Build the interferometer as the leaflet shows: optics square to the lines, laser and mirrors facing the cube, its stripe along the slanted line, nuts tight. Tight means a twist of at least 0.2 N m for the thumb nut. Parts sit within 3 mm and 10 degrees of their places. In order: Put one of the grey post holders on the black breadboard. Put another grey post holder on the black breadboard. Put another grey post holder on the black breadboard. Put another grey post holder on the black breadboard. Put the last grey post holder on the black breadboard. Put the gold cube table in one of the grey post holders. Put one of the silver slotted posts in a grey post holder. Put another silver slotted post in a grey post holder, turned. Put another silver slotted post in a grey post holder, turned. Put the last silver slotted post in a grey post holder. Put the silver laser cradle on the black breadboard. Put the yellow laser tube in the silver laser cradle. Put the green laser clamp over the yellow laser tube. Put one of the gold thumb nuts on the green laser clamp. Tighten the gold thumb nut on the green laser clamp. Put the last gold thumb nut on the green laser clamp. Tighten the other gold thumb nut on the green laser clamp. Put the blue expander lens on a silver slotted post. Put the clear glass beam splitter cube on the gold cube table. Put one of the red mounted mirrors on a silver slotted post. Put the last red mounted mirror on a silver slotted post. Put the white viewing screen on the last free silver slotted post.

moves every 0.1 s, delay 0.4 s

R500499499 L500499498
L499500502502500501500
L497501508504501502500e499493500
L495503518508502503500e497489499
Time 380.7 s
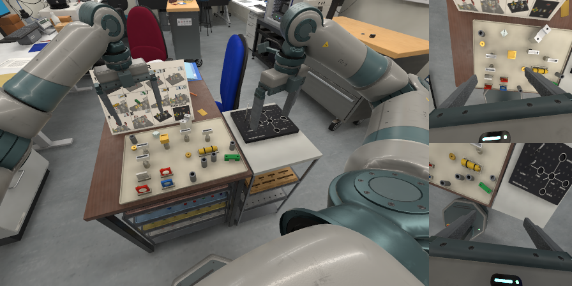C548 R545593355500600500586500550128e620562341 L436593361500600500586500550128e394559296

L493504526511503504500e496484499
L491506533514504506500e496484498
R499499498 L489507539516504507500e497488498
L488507542518504507500
L489507544519505507500
L489507544519505508500
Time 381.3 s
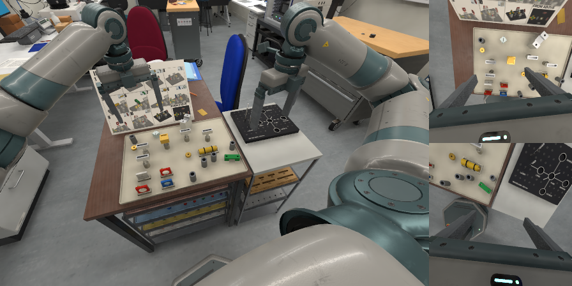C548 R545592355500600500586500550128e620562341 L435594368496600509588499548128e393554295

L489507544519505508500e503515501
L490506543519505508500e504517502
L490506543519505508500
L490506544520505508500
L490506544520505508500
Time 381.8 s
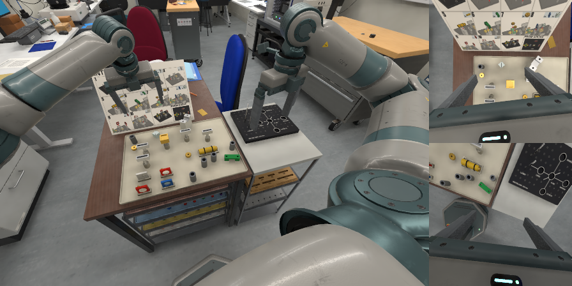C548 R545593355500600500586500550128e620562341 L430597385488594532590498542128e393554295

L490505543519505508500
L490505541518504507500
L491504536517504506500
L493503531515504506500
L495502524512503505500e506510501
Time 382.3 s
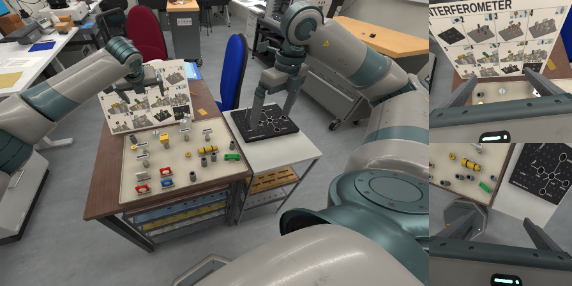C548 R544592356500600500587500550128e619561342 L425600406481580557594498535128e393560298

L497501518509502504500
L498500511507501502500
L499500505504501501500
hold
hold
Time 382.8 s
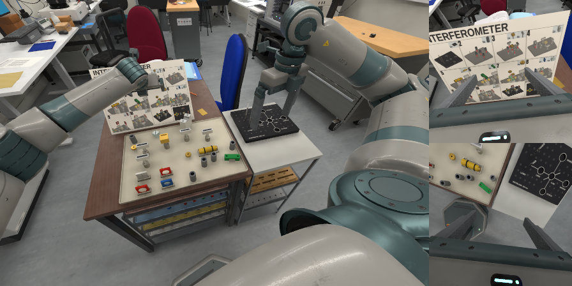C548 R545592355500600500586500550128e620562341 L423602420478564574596500529128e396566296

hold
hold
hold
hold
L499498498
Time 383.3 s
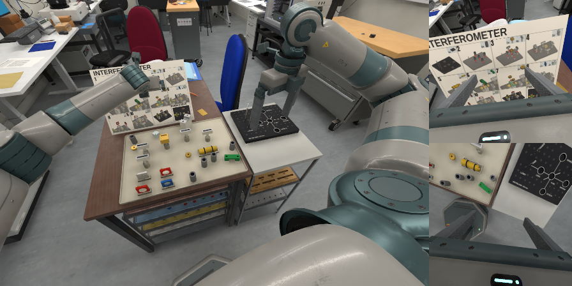C548 R545593355500600500586500550128e620562341 L422603423477559578596500528128e397568296

L499497497
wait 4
L500501496498500499500
L501503492495500498500
L502507486492500497500
L503509482489500497500
L503512478486500496500
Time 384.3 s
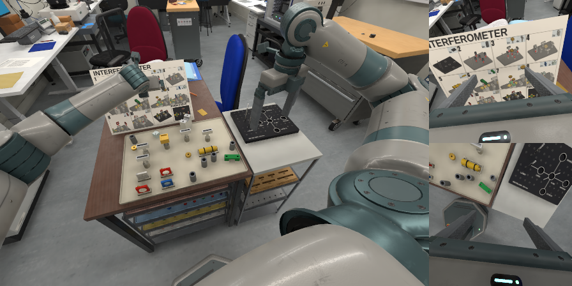C548 R545593355500600500586500550128e620562341 L422603423477559578596500528128e396568296

L504513476484500496500
L504514474484500495500
L504513475485500495500
L503511478486500496500
L502509481488500497500
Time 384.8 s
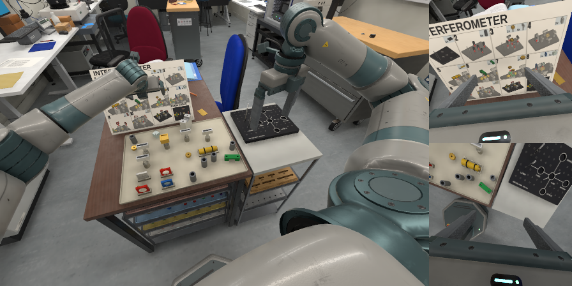C548 R545593355500600500586500550128e620562341 L423607417480570568596500528128e396567296

L502506485491500497500
L502504488493499498500
L501502492
hold
hold
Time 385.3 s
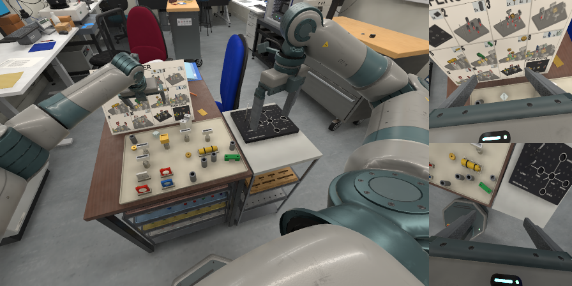C548 R545593355500600500586500550128e620562341 L424613408485584552596500528128e397565297

hold
L497497491499500499500
L494495482498501499500e487497494
L489492470496501499500e477495488
L486490461495500499500e471496483
L483489452494500498500e466495480
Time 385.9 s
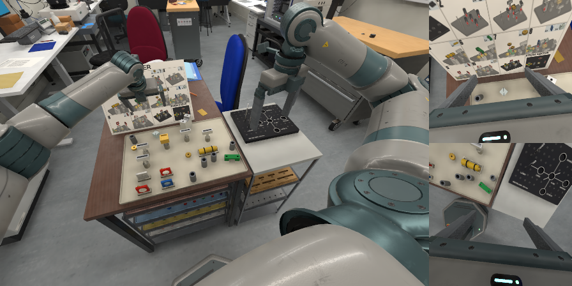C548 R545593355500600500586500550128e620562341 L425614406485587548596500529128e398565297

L482488446493500497500
L480487442492500497500
L480487441492500497500
L478488441492500498500
L476490442492499497500
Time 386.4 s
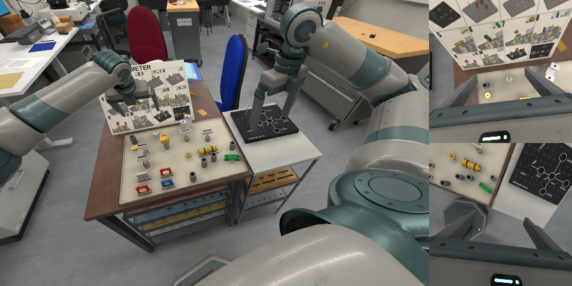C548 R545593355500600500586500550128e620562341 L420611391487589543596500528128e387564291

L472492444492498497500
L469495445492496497500
L467497446492496497500e471498467
L466499446492495497500e471498464
L465499446492495497500
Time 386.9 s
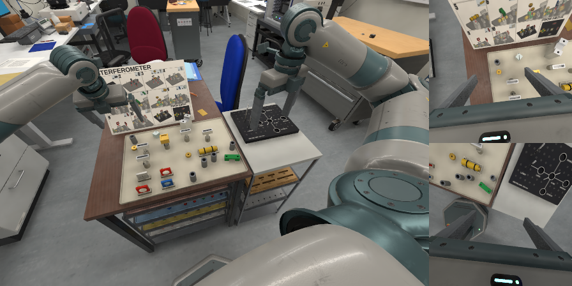C548 R545593355500600500586500550128e620562341 L411606367490594534596499529128e371562279

L465499446492495497500
L465499446492495497500
L465499447493495497500
L464499447493495497500e476491455
L465498447493495497500e478484455
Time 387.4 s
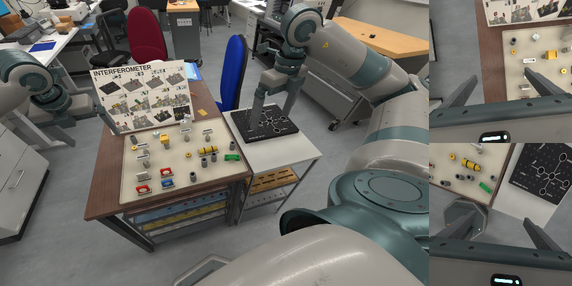C548 R545593355500600500586500550128e620562341 L397605345492597523594499535128e357562263

L465497447492495497500e479485452
L466497447492495497500
L466498449493495497500
L468498452493495497500
L472499457494496498500
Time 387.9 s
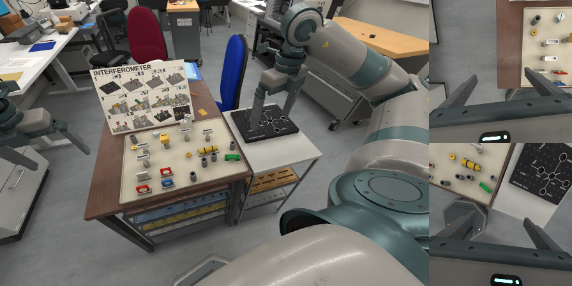C548 R545592355500600500586500550128e621562341 L382604323495599513591499542128e347559244

L476498464495497498500
L482499472496497499500
L487499479497498499500
L493499487
L497499494
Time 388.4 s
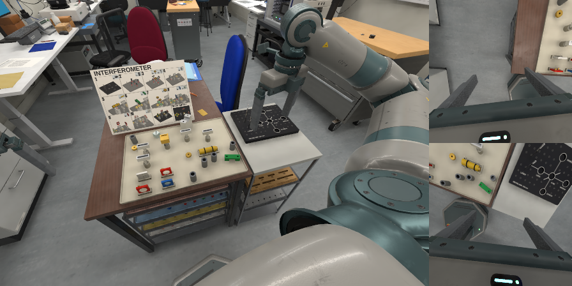C548 R545593355500600500586500550128e621562341 L368604303499600503588499548128e340557225

L499499498
hold
hold
hold
hold
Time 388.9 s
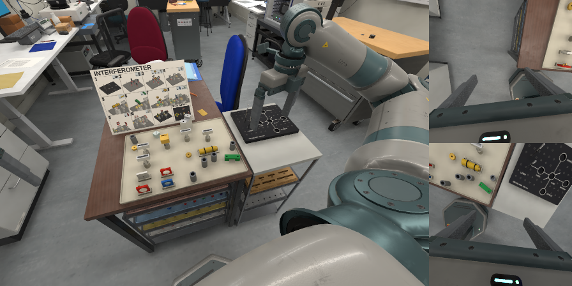C548 R545593355500600500586500550128e621562341 L364604296500600500587500550128e339557218

L501500499
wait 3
R497505502500501500494e498500502
R493511505500502500482e497499503
R487520509500504500500e495499505
R481527512501505500485e489503509 L500499500
R477535515501507500500
R474539517501508500484
R473541518500508500500
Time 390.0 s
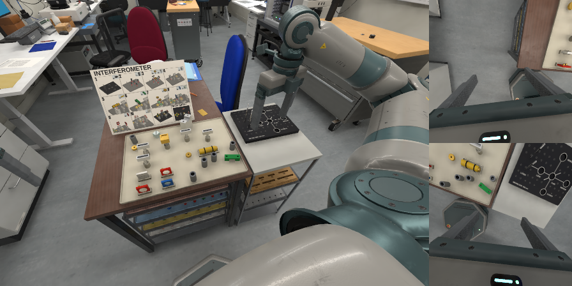C548 R545594356501600500587500550110e620562341 L364604296500600500587500550128e339557218

R472541519501508501487
R474541519501508501500
R475539518501507501491
R478534515501506500500
R481529513501505500495
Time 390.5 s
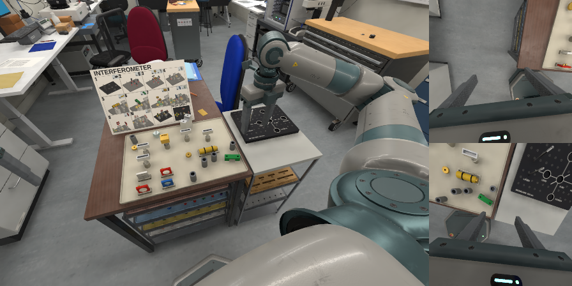C548 R535609363501600500591499541079e614566346 L364604296500600500587500550128e339557218

R486522510501504500500
R490516507501503500500
R494509504
hold
hold
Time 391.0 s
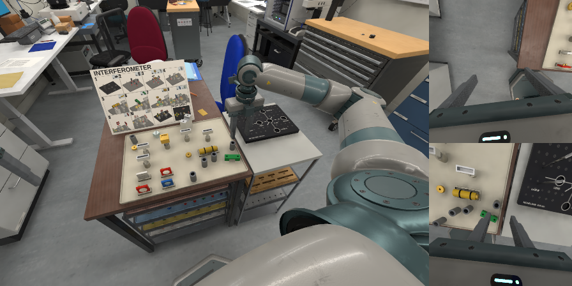C548 R524626371501600500595499531052e604577351 L364604296500600500587500550128e339557218

hold
hold
hold
hold
R501498498
hold
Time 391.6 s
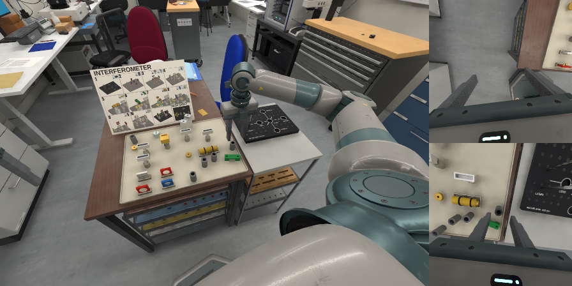C548 R522630372501600500596499529052e602578351 L364604296500600500587500550128e339557218

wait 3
R500502500500501501500
R499507501
R497513502
R496518502
R495522502
R496523502
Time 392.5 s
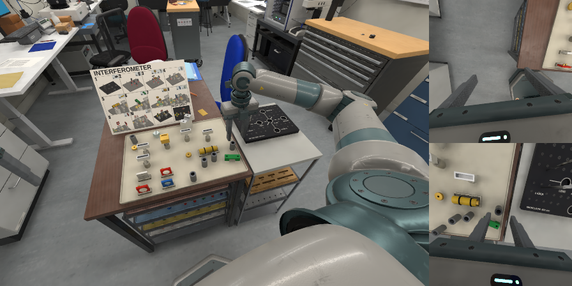C548 R522630372501600500596499529052e603578351 L364604296500600500587500550128e339557218

R498521500
R499518499
R500514499
R500510499
R500506500
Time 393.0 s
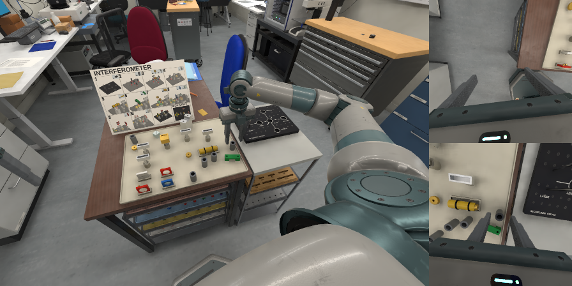C548 R520637374500600500596500528052e602581351 L364604296500600500587500550128e339557218

hold
hold
hold
R501499499500500500460
R501499499500500500460
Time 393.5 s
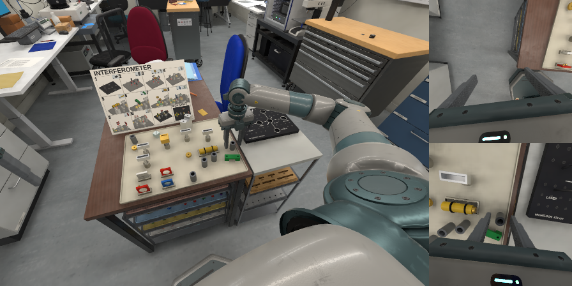C548 R520644374500600500596500528052e602584350 L364604296500600500587500550128e339557218

R500499499500500500460
R500499499500500500476
hold
hold
R501491499
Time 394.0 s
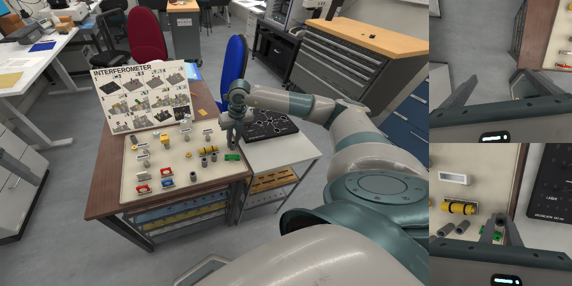C548 R520644374500600500596500528024e602584350 L364604296500600500587500550128e339557218

R501482499
R503470500
R507465501
R520469506
R533479510
R547489514
R554495516
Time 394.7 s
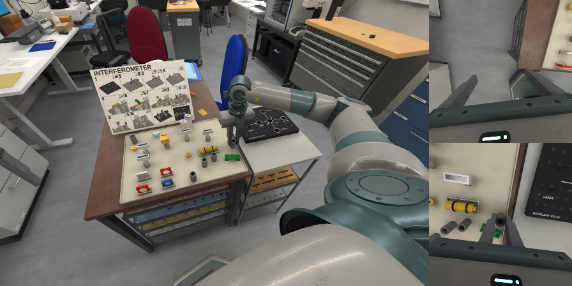C548 R520639374500600500596500528024e602582350 L364604296500600500587500550128e339557218

R557498518
R556499519
R553499523
R551499528
R548500534
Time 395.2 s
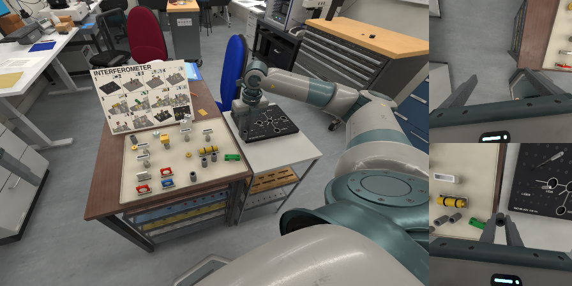C548 R534631378500600500596500528024e613574345 L364604296500600500587500550128e339557218

R544499538
R541499541
R537498543
R528499546
R518499549
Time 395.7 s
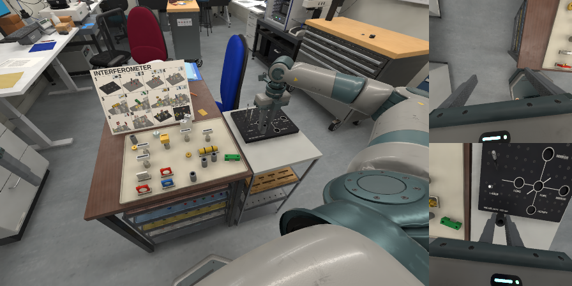C548 R557631389500600499596500528024e624567337 L364604296500600500587500550128e339557218

R505499553
R495499555
R489499555
R487499552
R488499544
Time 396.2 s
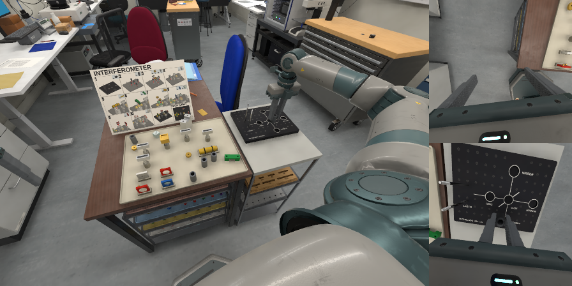C548 R572631408499600499596501528024e621568339 L364604296500600500587500550128e339557218

R490501536e458495525
R493506523e472495516
R496509512e485496508
R498507503
hold
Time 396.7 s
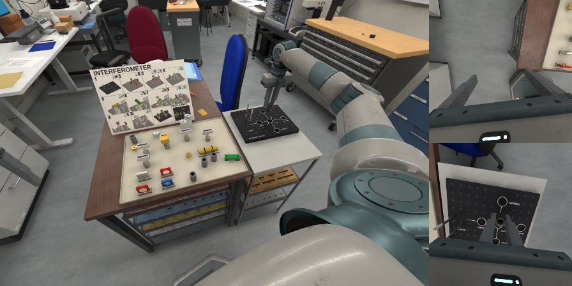C548 R569632431499600499596501528024e602572353 L364604296500600500587500550128e339557218

R499500499
hold
hold
hold
hold
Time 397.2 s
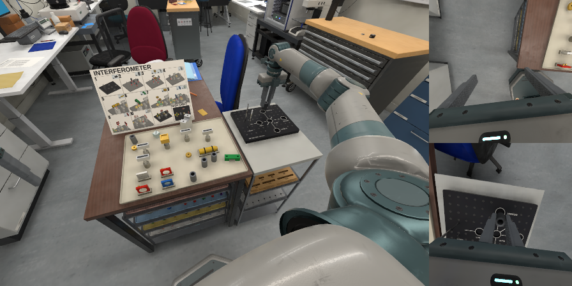C548 R568635437500600500596500528024e596571356 L364603296500600500587500550128e339557217

R499498498
R498498498500499500500
R499498498
hold
hold
R500501500500502500500
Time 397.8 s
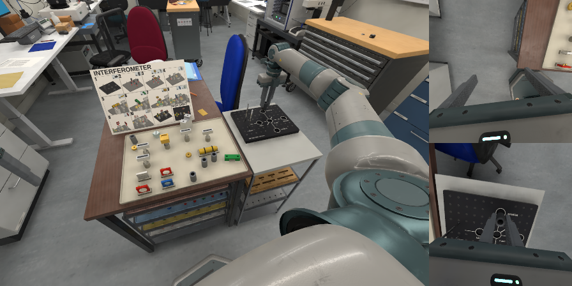C548 R567635437500600500596500528024e596571356 L364604296500600500587500550128e339557217

R500503501500503500500
R499506501500504500500
R500507501500505500500
R500506501501505500500
R501504501501504500500
hold
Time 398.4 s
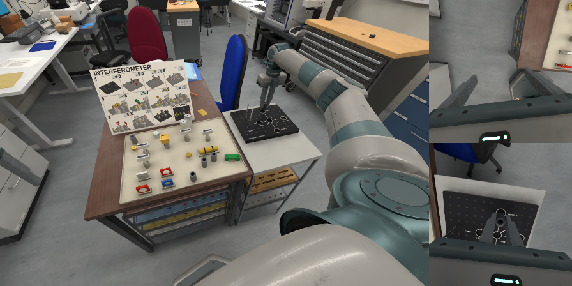C548 R567636437500600500596500527024e595571357 L364604296500600500587500550128e339557218

R500500499500501500500
hold
hold
R500498499
hold
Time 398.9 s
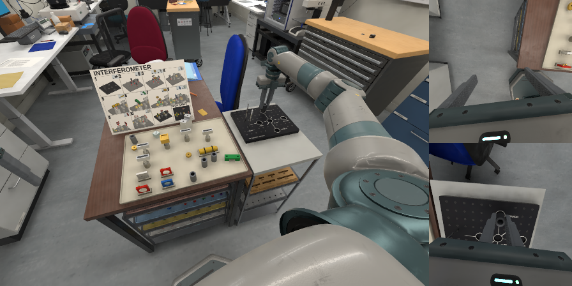C548 R567638438500600500598500521024e594572357 L364604296500600500587500550128e339557217

hold
R500499499
R500501499
R501503498
R501504498
R500504499
R500503499
R500504499
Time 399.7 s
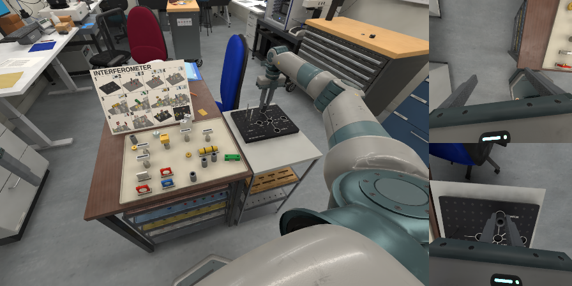C548 R567639438500600500598500521024e594572357 L364604296500600500587500550128e339557217

R500506499
R500499499
hold
hold
hold
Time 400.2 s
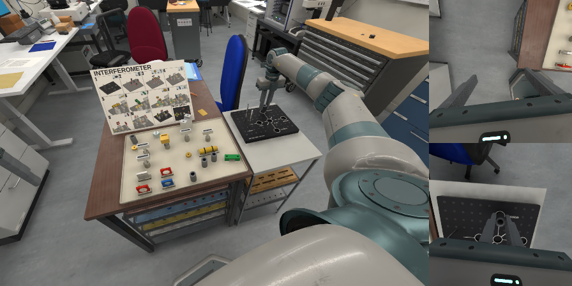C548 R568640439500600500598500521024e594573357 L364604296500600500587500550128e339557218

hold
hold
R499498499
R498498499500499500500
hold
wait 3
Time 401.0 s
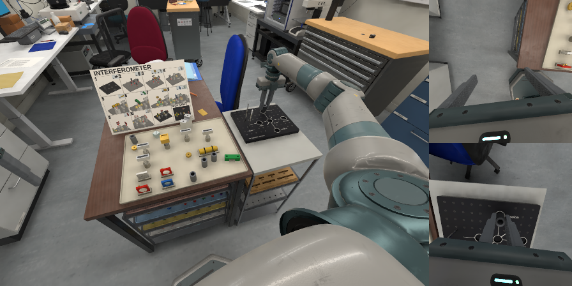C548 R568640438500600500598500521024e594573357 L364604296500600500587500550128e339557218

hold
R500499498501501499500
hold
R500500498
R500501498500500500500
R500502499
R500502499
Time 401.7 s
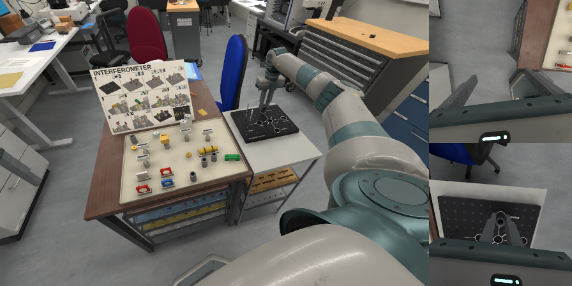C548 R567640438501600500598499521024e594573357 L364604296500600500587500550128e339557217

R500502499
R500502498
R500502498
hold
R500501499
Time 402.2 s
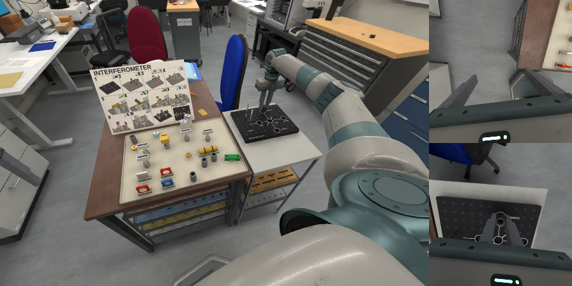C548 R567641438501600500598499521024e594573357 L364604296500600500587500550128e339557217

R500502499
R500503499
R500504499
R500499499
hold
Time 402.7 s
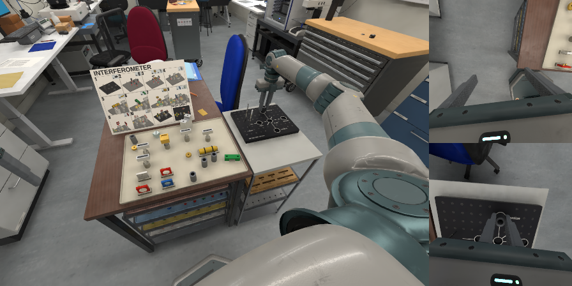C548 R567642438501600500598499521024e594574357 L364604296500600500587500550128e339557218

hold
hold
hold
hold
R500499499500500500516
hold
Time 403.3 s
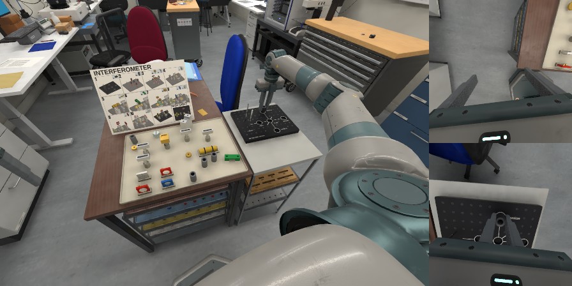C548 R567642438501600500598499521024e594574357 L364604296500600500587500550128e339557218

R500499499
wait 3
R500491499
R500482498
R499469498
R498460496
R494454491500501501500
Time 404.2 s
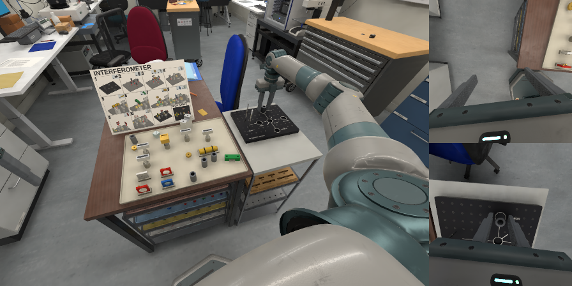C548 R567642438501600500598499521040e594574357 L364604296500600500587500550128e339557217

R488452485500502501500
R481454478499504500500
R474458472499505500500
R471465466499505500500
R469473462500505500500
